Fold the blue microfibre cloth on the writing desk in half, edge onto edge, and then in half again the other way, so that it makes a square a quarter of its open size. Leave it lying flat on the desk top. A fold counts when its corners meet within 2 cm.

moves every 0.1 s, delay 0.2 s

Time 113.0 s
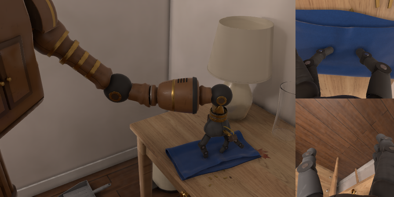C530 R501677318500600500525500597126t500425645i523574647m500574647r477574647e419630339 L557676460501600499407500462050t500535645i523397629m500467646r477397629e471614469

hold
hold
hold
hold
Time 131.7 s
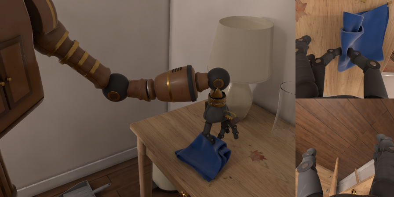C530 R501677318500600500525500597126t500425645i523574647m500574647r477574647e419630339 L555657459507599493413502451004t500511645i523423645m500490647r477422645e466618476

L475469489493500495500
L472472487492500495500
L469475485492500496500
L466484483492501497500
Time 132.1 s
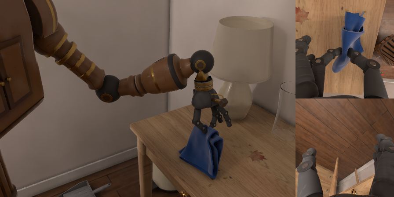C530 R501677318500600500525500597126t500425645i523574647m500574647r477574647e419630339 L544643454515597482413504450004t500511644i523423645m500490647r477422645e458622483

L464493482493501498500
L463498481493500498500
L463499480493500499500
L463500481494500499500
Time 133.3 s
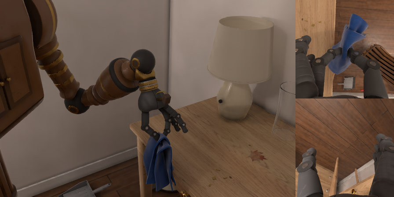C530 R501677318500600500525500597126t500425645i523574647m500574647r477574647e419630339 L506637433522590462413500450004t500511644i523423645m500490647r477422645e430636483

hold
hold
hold
hold
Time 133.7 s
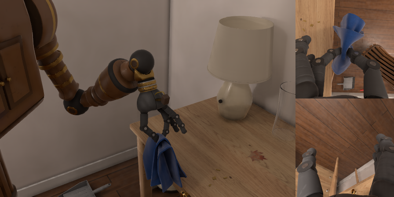C530 R501677318500600500525500597126t500425645i523574647m500574647r477574647e419630339 L505637432522590462413500450004t500511644i523423645m500490647r477422645e430636483

hold
hold
hold
hold
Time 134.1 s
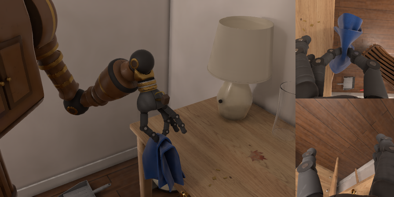C530 R501677318500600500525500597126t500425645i523574647m500574647r477574647e419630339 L506637433522590462413500450004t500511644i523423645m500490647r477422645e430636483

hold
hold
hold
hold
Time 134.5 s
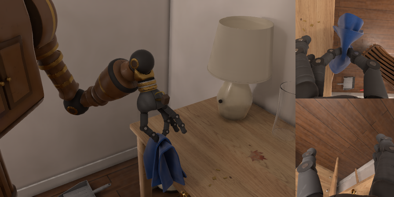C530 R501677318500600500525500597126t500425645i523574647m500574647r477574647e419630339 L506637433522590462413500450004t500511644i523423645m500490647r477422645e430636483

hold
hold
hold
hold
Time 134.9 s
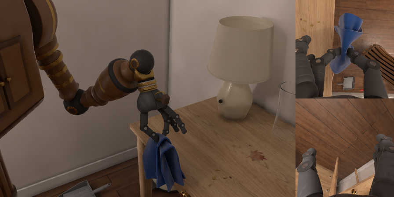C530 R501677318500600500525500597126t500425645i523574647m500574647r477574647e419630339 L506637433522590462413500450004t500511644i523423645m500490647r477422645e430636483

hold
hold
hold
hold
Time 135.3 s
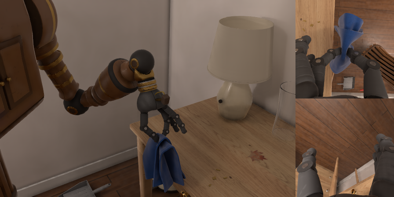C530 R501677318500600500525500597126t500425645i523574647m500574647r477574647e419630339 L506637433522590462413500450004t500511644i523423645m500490647r477422645e430636483

hold
hold
hold
hold
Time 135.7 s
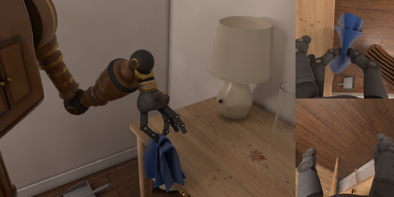C530 R501677318500600500525500597126t500425645i523574647m500574647r477574647e419630339 L506637433522590462413500450004t500511644i523423645m500490647r477422645e430636483

hold
hold
hold
hold
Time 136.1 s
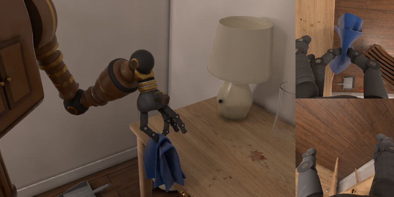C530 R501677318500600500525500597126t500425645i523574647m500574647r477574647e419630339 L506637433522590462413500450004t500511645i523423645m500490647r477422645e430636483

hold
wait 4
L499506500
L499513499501500501500
L500521499503500502500
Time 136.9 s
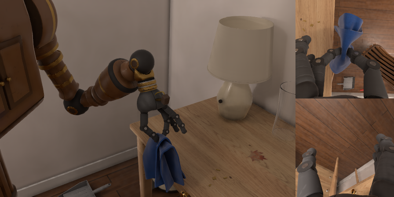C530 R501677318500600500525500597126t500425645i523574647m500574647r477574647e419630339 L506638433522590462413500450004t500511645i523423645m500490647r477422645e429636483

L501526500504500502500
L501528500505500502500
L501529500506500503500
L503528502508500504500
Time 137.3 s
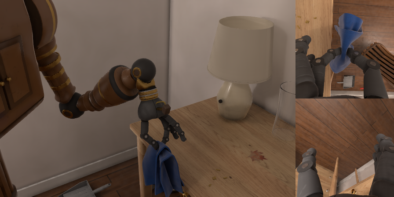C530 R501677318500600500525500597126t500425645i523574647m500574647r477574647e419630339 L506648432519592466413500450004t500511645i523423645m500490647r477422645e425638477

L505526505509500504500
L511522510509500504500
L516517514509500504500
L519513518508500503500
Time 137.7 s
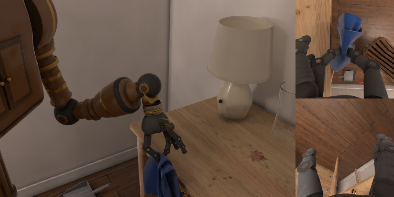C530 R501677317500600500525500597126t500425645i523574647m500574647r477574647e419630339 L507660434513597477413500450004t500511645i523423645m500490647r477422645e426639470

L519510519507500503500
L520507519506500503500
L522505519504500502500
L523503518503500502500
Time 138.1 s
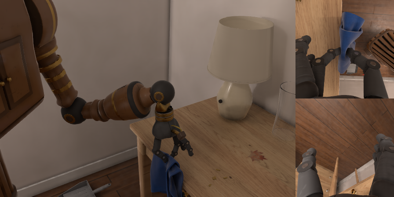C530 R501677318500600500525500597126t500425645i523574647m500574647r477574647e419630339 L516666442507599489413501451004t500511645i523423645m500490647r477422645e435636471

L523502518503500501500
L523502518503500501500
L523502518503500501500
L523502517502500501500
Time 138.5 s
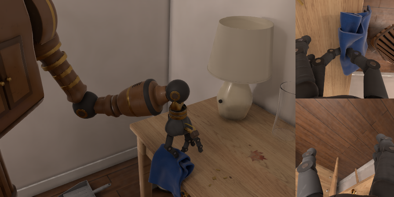C530 R501677318500600500525500597126t500425645i523574647m500574647r477574647e419630339 L526668451504600493413500451004t500511644i523423645m500490647r477422645e444632475

L524502517502500501500
L525502516502500501500
L525502516
L525502516502500500500
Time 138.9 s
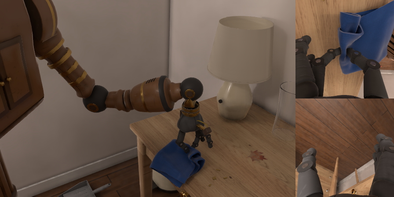C530 R501677318500600500525500597126t500425645i523574647m500574647r477574647e419630339 L536669458502600497413500451004t500511644i523423645m500490647r477422645e454627477

L524502515
L523502513501500500500
L521502511501500500500
L516501509
